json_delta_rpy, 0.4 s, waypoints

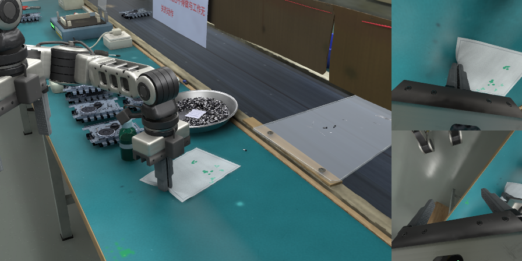R 396 74 947, 0 0 -100, 0 100 0, 110. L 530 298 763, 0 1 -100, 37 93 1, 2. Camera 882 -460 1297, -31 84 -45, 94 34 -3

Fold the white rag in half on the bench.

{"right": {"position": {"x": 0.5, "y": 0.1, "z": -0.1}}, "left": {"position": {"x": 0.6, "y": 2.5, "z": 10.1}, "rotation": {"roll": -0.3, "pitch": 0.4, "yaw": -0.1}, "grip": 0.00}}
